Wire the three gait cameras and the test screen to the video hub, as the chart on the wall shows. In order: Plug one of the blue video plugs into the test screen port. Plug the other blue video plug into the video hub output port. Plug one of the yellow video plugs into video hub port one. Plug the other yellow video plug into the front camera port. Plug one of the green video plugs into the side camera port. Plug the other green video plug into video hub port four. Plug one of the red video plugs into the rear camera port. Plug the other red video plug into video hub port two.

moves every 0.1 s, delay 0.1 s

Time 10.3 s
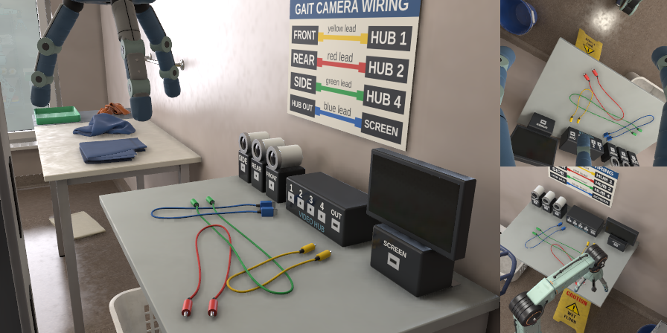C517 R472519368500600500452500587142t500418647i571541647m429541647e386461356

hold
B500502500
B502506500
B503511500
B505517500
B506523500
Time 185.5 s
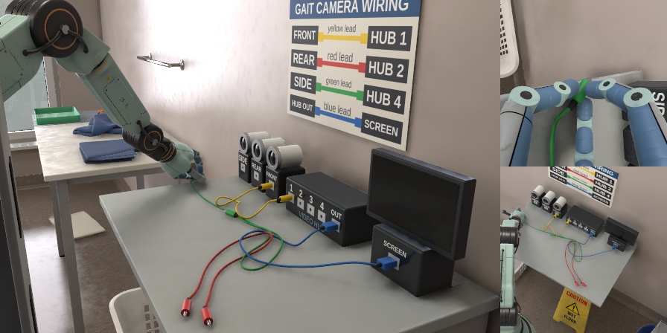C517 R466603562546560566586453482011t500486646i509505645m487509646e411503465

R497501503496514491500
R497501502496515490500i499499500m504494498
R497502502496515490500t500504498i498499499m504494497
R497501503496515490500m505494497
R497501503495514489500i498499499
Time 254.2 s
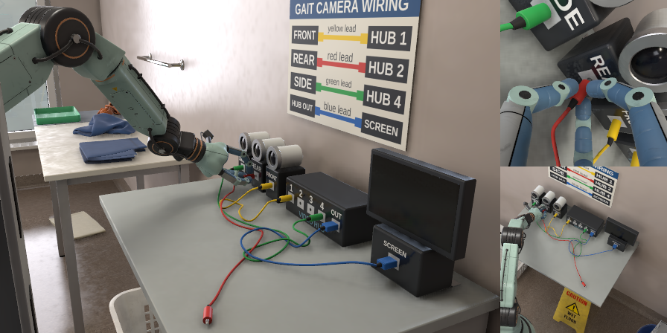C517 R501597543576551540562458434012t500485646i510506645m486507647e419507463

Rm505497497
Rt500504498i498499499
Rt500506497i496498498m507495496
Rt500509496i492496496m511493494
Rt500510495i492495495m512491493
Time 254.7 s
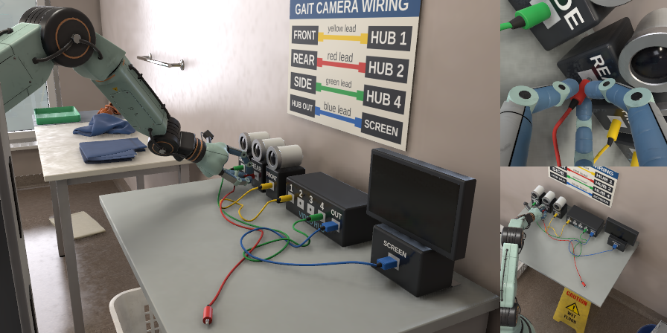C517 R501597543576551540562458434009t500486646i508505644m488508646e419507463

R501500501m512491493
hold
R502500501t500508496i495497497m511491494
R503500501t500509496i494496496m512491493
R504500501
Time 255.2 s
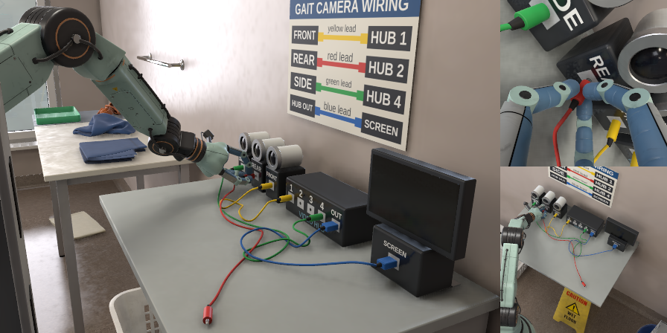C517 R501596543577551540562459433008t500486645i507504643m488508646e419507463

R504501502
R504501502
hold
hold
hold
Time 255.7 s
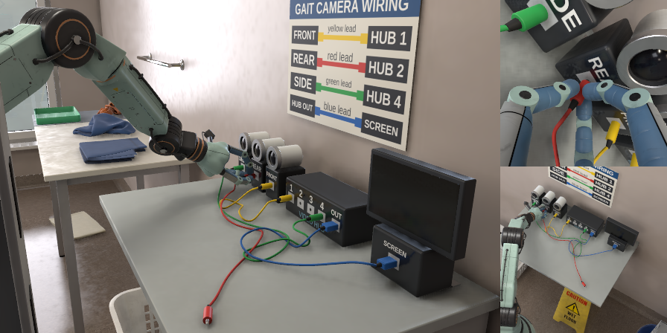C517 R502596543576551540562459433008t500486646i506504643m488508646e419507463

R504501502
R505501502t500510495i494497497m511490493
R507501502
R508502502
R508502503
hold
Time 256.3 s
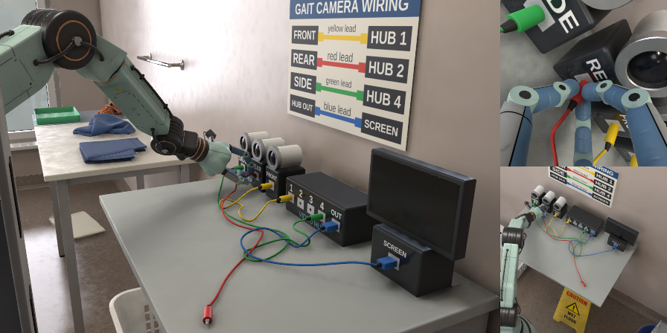C517 R503596544576551540562459434007t500486646i506503643m487507646e420508463

R505503501
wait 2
R504502501
hold
R503502500i496498498m512492494
R501502499
R500501499
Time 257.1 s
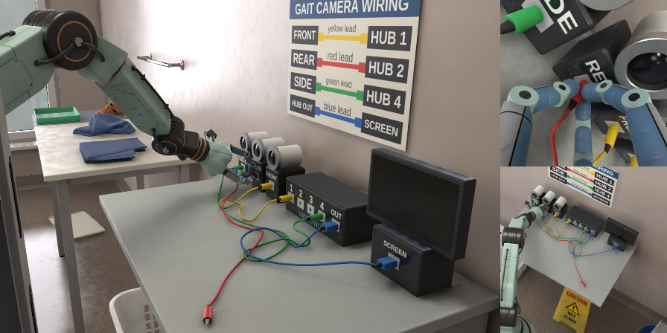C517 R503596544576550540562459434008t500486646i506503643m487507646e420508463

R499501499
hold
hold
hold
Rt500505498i498499499m506495497
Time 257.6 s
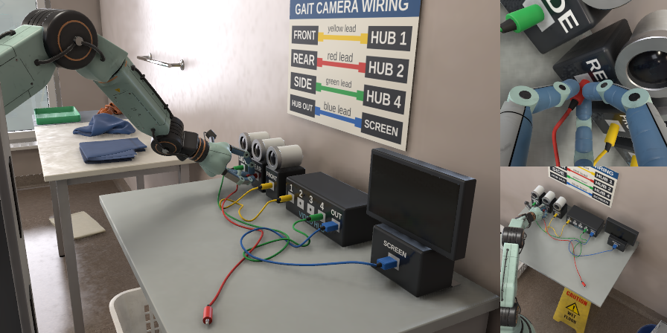C517 R503597543577550540562459433008t500486646i506504643m488507646e419508463

Rt500499500i499500500m500499500
Rt500498500i502501500m498501500
Rt500496500i504502500m496502500
Ri503502500
Rm498501500
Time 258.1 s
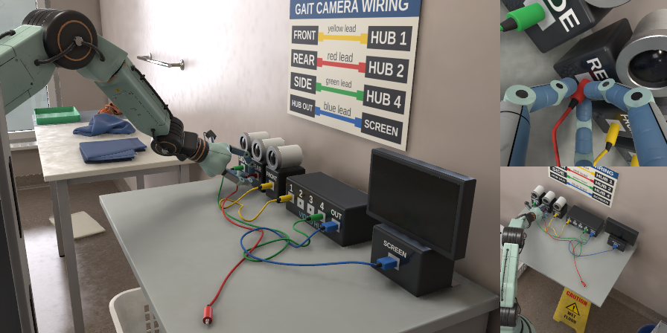C517 R503597543577551540562459433015t500482646i509505643m485509647e419508463

Ri504502501m499501500
Ri505503502m499500500
Rt500499500i505503502
Ri504503502
hold
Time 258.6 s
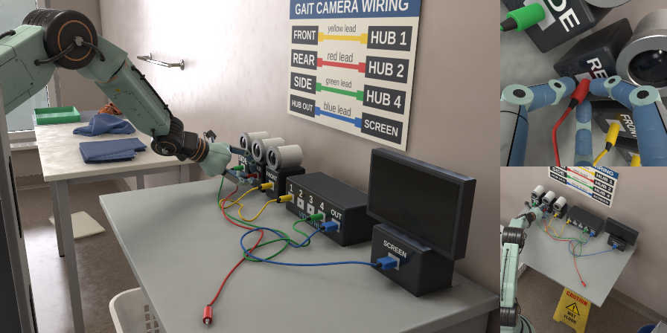C517 R503597543577550540562458433022t500481646i515509646m483510647e419508463

Ri502501501
R499498499
R497496499
R495489498500501501500t500500501
R491480497499504502500
R488477494498507503500
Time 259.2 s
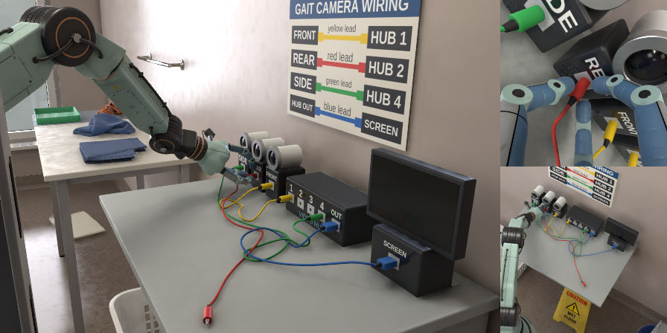C517 R501593543577551539562459433023t500480647i517510646m483510647e417504462

R485480492498510504500
R487486488498513503500
R490490483499515502500
R494493477499516501500
R497495471499517501500
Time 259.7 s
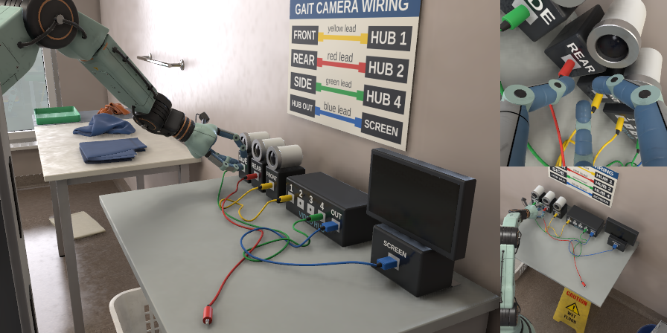C517 R495585535580556521548460422023t500481647i517509646m483510647e411498461

R499496468499517500500
R501496465499517500500
R503497461499518500500
R504499457499519499500
R505499455499519499500
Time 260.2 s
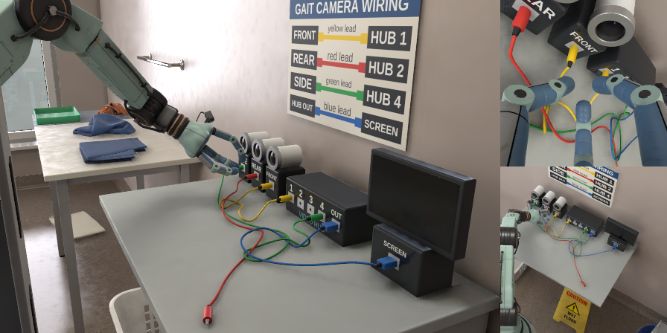C517 R495583515582556494522459411023t500481647i517509646m483510647e411495458

R506497454499518499500
R505497454499517499500
R503499454500517500500
R501499457500516501500
R501498460500515501500
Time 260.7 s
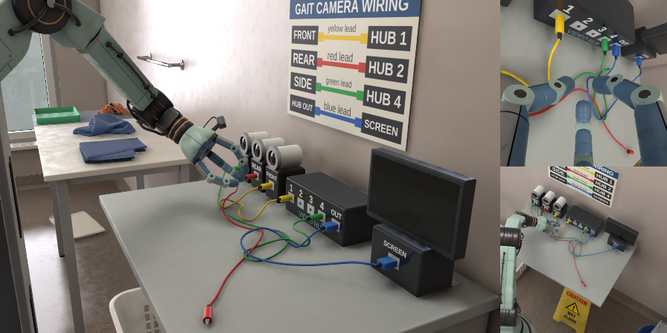C517 R498582490577556469493459409023t500481647i517509646m483510647e413491453

R502498461500515501500
R501499460501514501500
R500500458501513501500
R500502457500513501500
R500502455500513501500
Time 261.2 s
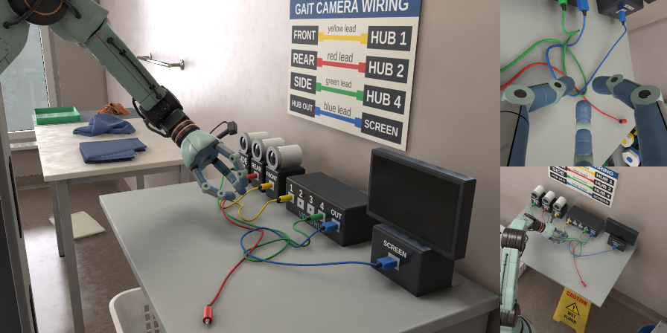C517 R498581468566558451471460413023t500481647i517509646m483510647e416488446

R500502453501513501500
R500502452501513501500
R500502451501513501500
R499505452500512501500
R497508452500513501500
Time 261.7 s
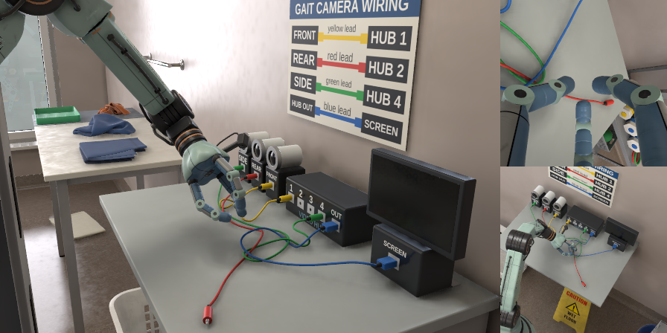C517 R498583441551560438452461422023t500481647i517509646m483510647e419485437

R496508454500513500500
R497505457501513500500
R496505460501514501500
R495507463500514501500
R494509468500513500500
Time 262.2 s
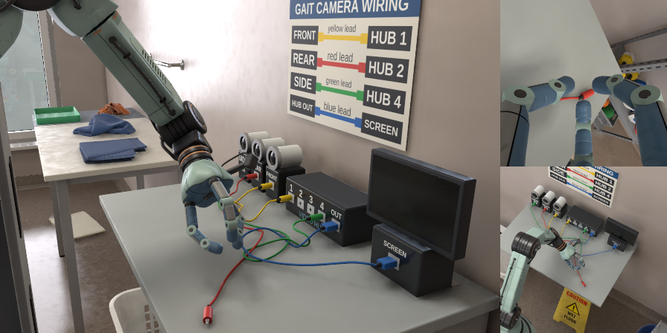C517 R495587418534561429435461435023t500481647i517509646m483510647e424485430

R492509473500514500500
R491510478500514501500
R492514483500514501500
R494518488500513500500
R495523493500512500500
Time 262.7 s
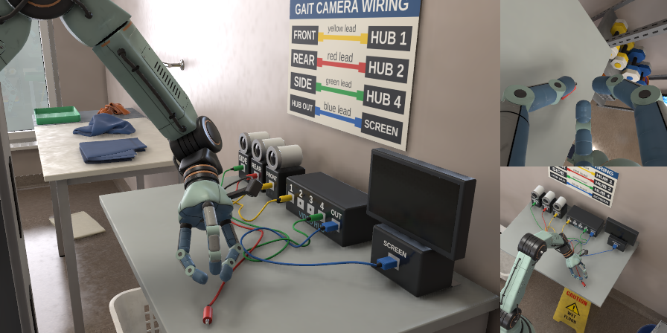C517 R491593405515561422421460454023t500481647i517509646m483510647e431490429

R497522495500509500500
R499516497500505500500
R499508499500503500500
R499503500
hold
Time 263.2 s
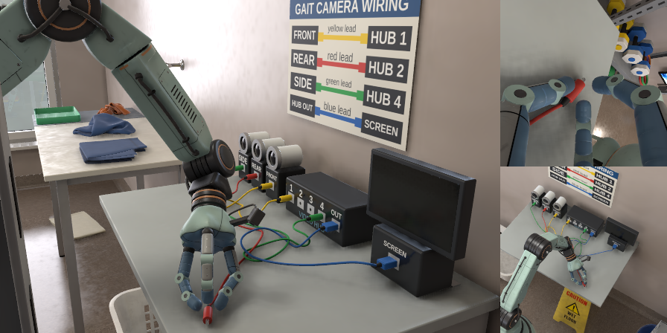C517 R489601403505561421415460464023t500481647i517509646m483510647e436496430

hold
R501502500
R501505499
R501507498
R501506498
hold
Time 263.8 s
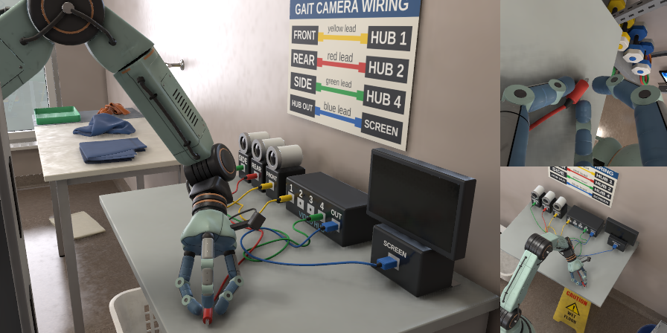C517 R490603402505561421415461464023t500481647i517509646m483510647e437497430

R500502500
Rt500498500
hold
Rt500503500i496498500m504497500
R499501500t500503501
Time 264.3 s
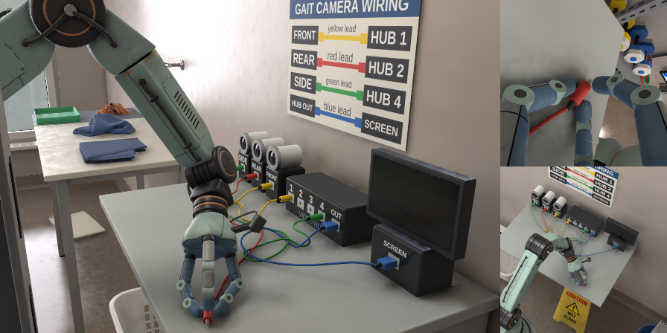C517 R490604402505561421415461464021t500482646i517509647m484510646e437497430

Rt500503501i496498500
Rt500501499i497498498m503498498
Rt500503498i495497497m506496496
Rt500502498i496498498m505497497
Rt500503499m503497499
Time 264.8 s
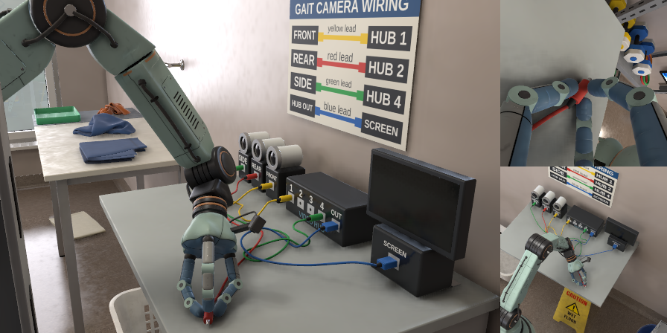C517 R490604402505561421415461464012t500485646i510506645m488508646e437497430

hold
hold
hold
hold
R499499500
R498498500
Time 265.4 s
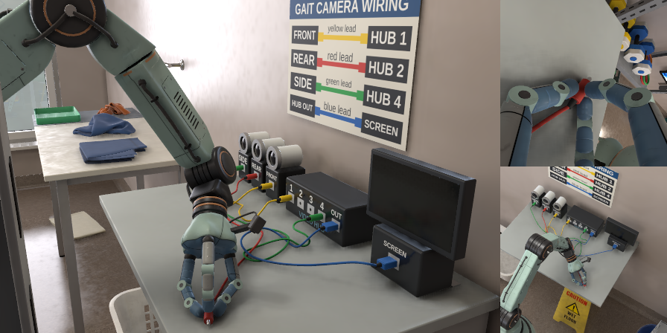C517 R490604402505561421415461464011t500485646i509505644m488508646e437497430

R496497500
R494498500500500499500m502495498
R490499500500498497500
R486499500500496495500
R483500501499495493500
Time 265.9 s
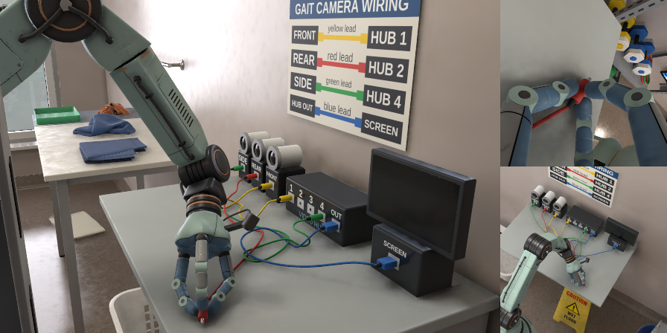C517 R486603402509561421415463462011t500485646i509505644m487508646e434493430

R482501502498494491500
R481501502498492489500
R481500502498491488500
R481499502498491487500
R483500502498491486500
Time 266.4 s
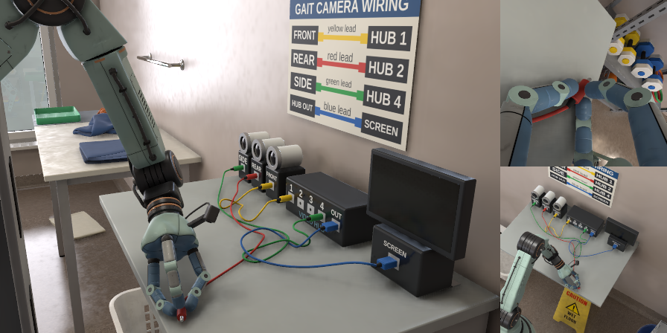C517 R477603403531555422415478451011t500485646i509505644m487507646e427489433

R485502501499491486500
R487503499499491487500
R490502498499492488500
R493503498499493488500
R495503498499494489500
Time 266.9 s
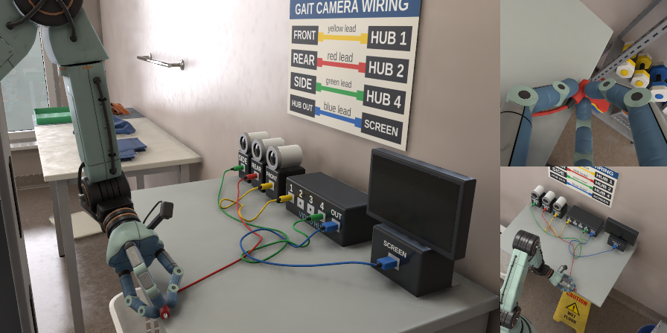C517 R471603403556543429422498438011t500485646i509505644m487507646e426492439

R496503499499496491500
R497502500500497494500
R498501500500498497500
R499501500
hold
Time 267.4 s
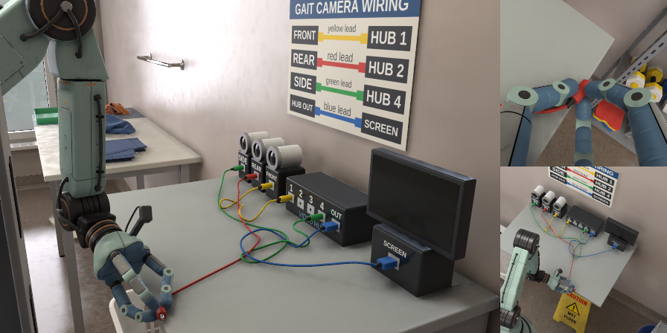C517 R469604403565535432426507433011t500485646i509505644m487507646e428495443

Rm502497499
R500500499500500499500
hold
R500500500
hold
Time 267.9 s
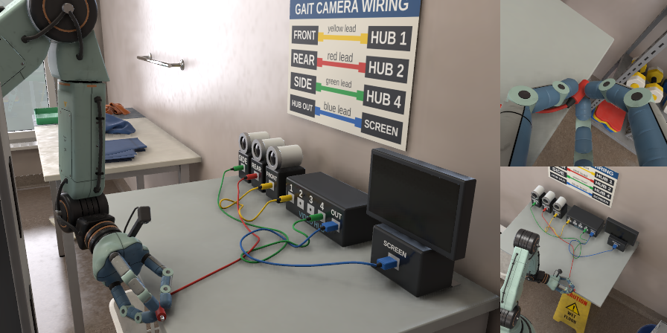C517 R469604403565534432426508433011t500485646i509505644m487507646e428496443

hold
hold
hold
R499501501
R499501502
R498501504
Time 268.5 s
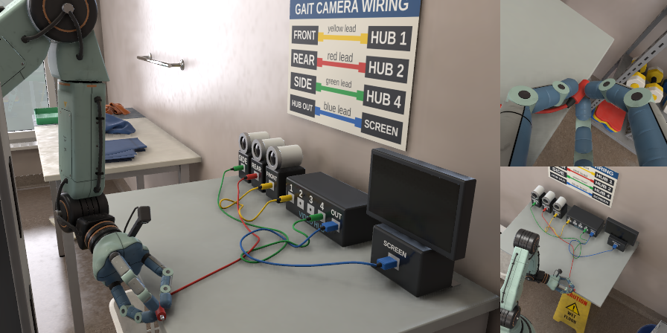C517 R469604403565534432426508433011t500485646i509505644m487507646e428496443

R496501507
R495501508
R496501508
R497501506t500504498m502496499
R498501504t500505498i499499499m503495498
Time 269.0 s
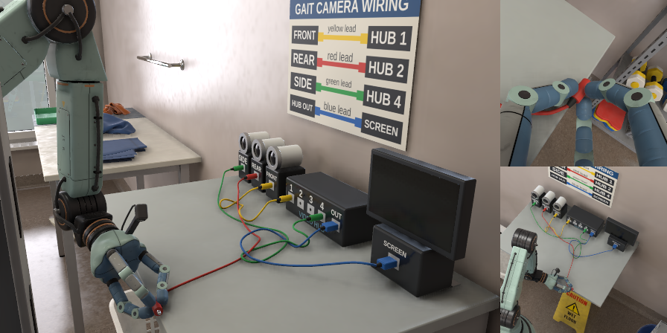C517 R467605406565534432426508433011t500485646i509505644m488508646e426496446

Ri498499499
hold
hold
R500501501t500502499i500500501m501497499
R500502501t500500499i501500500m500499500
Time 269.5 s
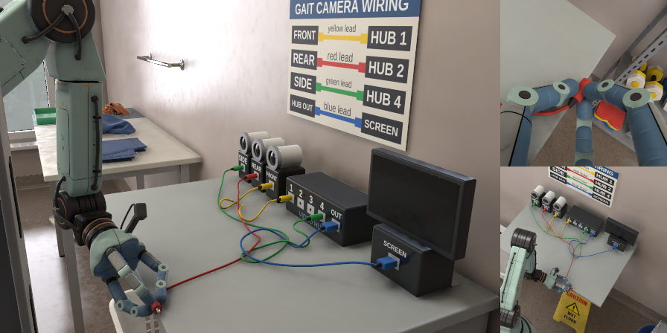C517 R467605407565534432426508433009t500485646i507504643m488508646e426496446

R501503501t500499500i502501500m499501500
R501504500
R500504500
R500503500
R501502500
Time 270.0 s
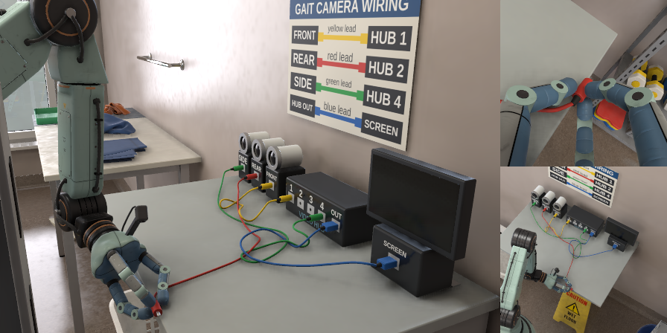C517 R467606407565534432426508433013t500483646i510505644m487509646e427498447

R501502499
hold
hold
R500501500t500501499i498500500
hold
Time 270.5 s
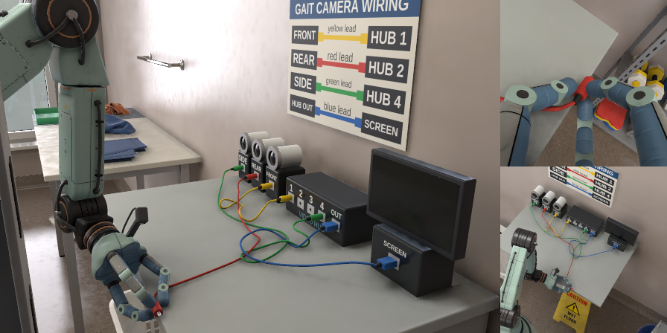C517 R467606407565534432426508433014t500483646i511506644m487509646e427498447

Ri497500499
Rt500502499
Ri496499499
hold
Rt500499500i503502502m503497500
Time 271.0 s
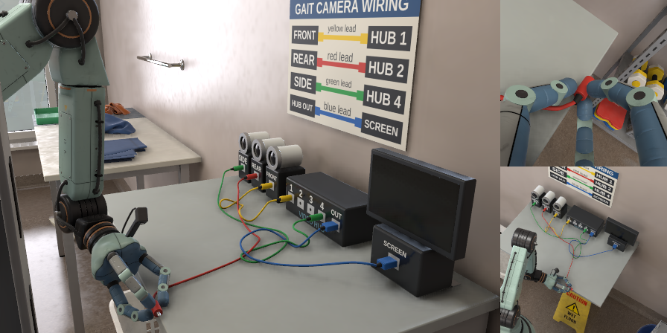C517 R467606407565534432426508433014t500483646i511506644m487509646e427498447

Rt500504498i498499499m505495497
Rt500509496i491495495m512492493
Rt500514494i484490490m516490489
Rt500509496i489494494m510494494
Ri488494493
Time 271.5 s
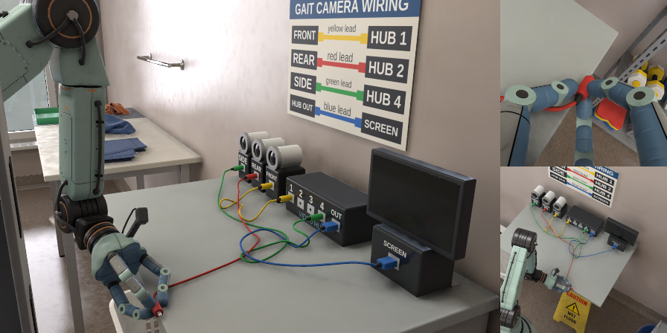C517 R467607407565534432426508433009t500485645i511506644m491506645e427498447

Rt500510495i486493492m510493493
Rt500507497i489494494m508494495
Rt500509496i487493493m509493494
Rt500511495i485492491m512492492
R499498499t500510495i486493492m510493493
R498496499t500511494i484492490m512492492
R498492499t500509496i490494495m509494494
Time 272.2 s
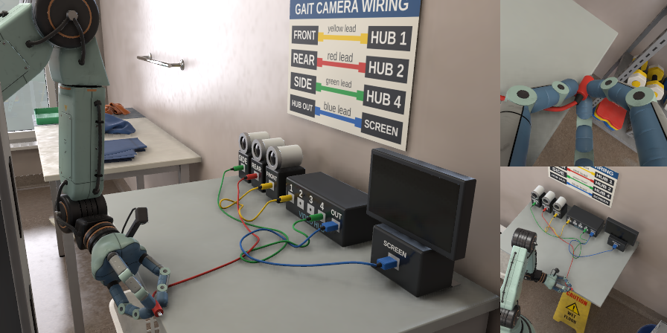C517 R467606407565534432426508433009t500485645i510506644m491506645e426497447

R499489501499499501500
R499487508498496502500
R499485516497493503500
R498485523496490504500
R497486527495487504500
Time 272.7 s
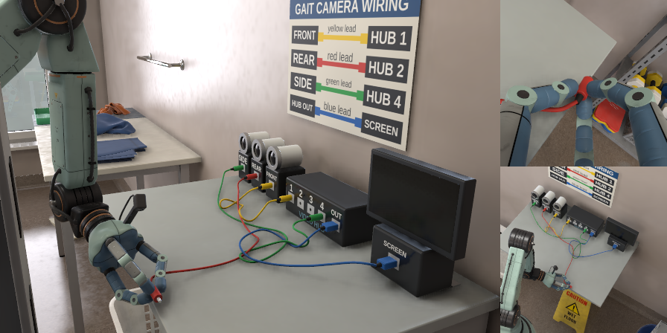C517 R466599412569535436431503427009t500485645i510506645m491506645e419490445

R497489530494485505500
R497490533494485505500
R498492533494485505500
R500493533494485504500
R501494530495486503500
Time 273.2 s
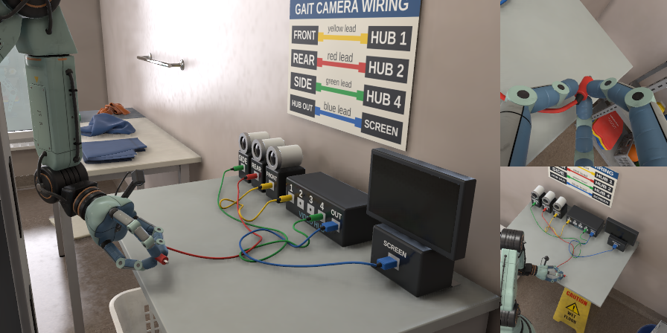C517 R465594429581535453454488412009t500485645i510506645m491506645e410485447

R503494527495487503500
R505494525496487502500
R506494526497487502500
R507494528496486502500
R508494528496486501500
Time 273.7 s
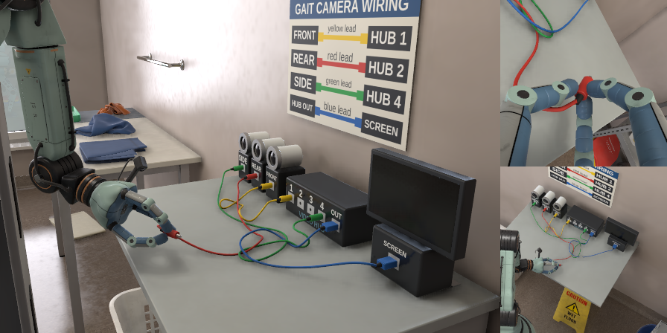C517 R467591445589536471477479405009t500485645i510506645m491506645e406483446

R510493528497486501500
R510493527498486502500
R511495524498486502500t500510496i488493493m512492493
R513497523497486501500t500512495i487492492m513491492
R516497522497486500500t500513493i485491490m515490490
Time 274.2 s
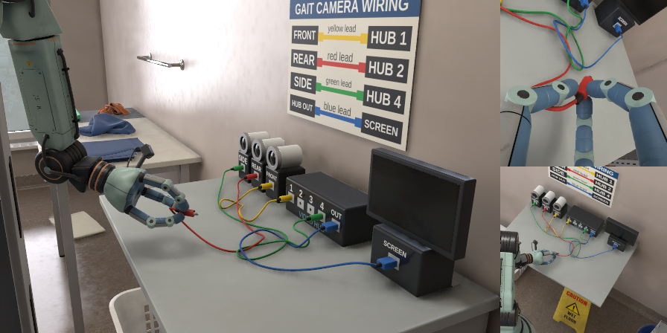C517 R473588460593537492503473404009t500485646i510506645m491506645e406480443

R518497521498486500500t500511494i487492491m513491491
R519497518498487501500t500513493i485491490m515490490
R519499516498488501500
R522500514498487500500
R524500512498487500500
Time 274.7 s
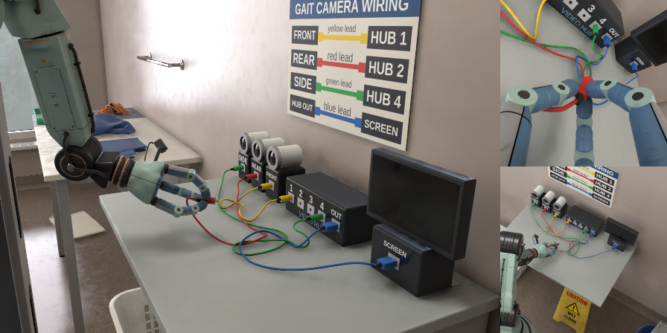C517 R482586471592538513526468409009t500486645i510506645m491506645e410481439

R527500512498487500500
R528502513498487500500
R531503513498487499500
R533504512498487499500
R533505512498488500500
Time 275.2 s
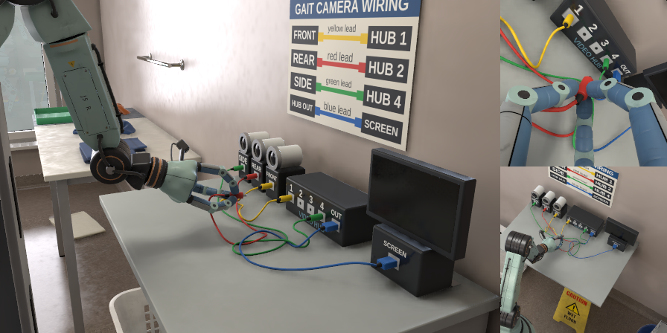C517 R498587479587538532546464419009t500486645i510506645m491506645e419484435

R532506512499489500500
R531508513499491500500
R530510513499493500500
R527513511500495500500
R526516510501496500500
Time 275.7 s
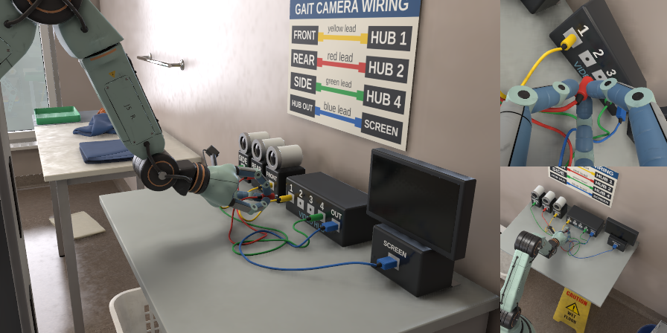C517 R514592486580539545558462428009t500486645i510506645m491506645e430492435

R522515509501497500500
R517512507
R511508505t500511495i487492492m513491492
R507505503t500508496i490494494m510493494
hold
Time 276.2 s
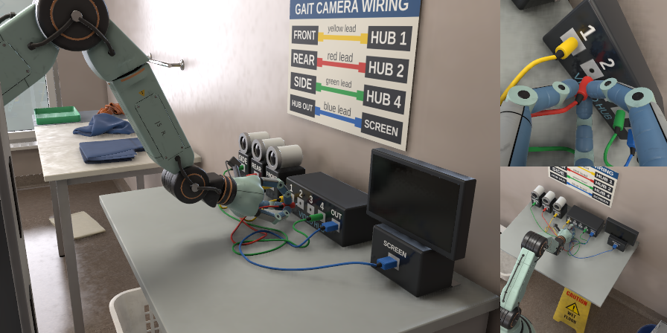C517 R524598490579539548561462430009t500485645i510506645m491506645e436500437

R500501500t500509496
hold
hold
R500499501500499499500
R500499502501498498500t500508496i491494495m509494494
R500499502501498497500t500508497i492495496m509494495
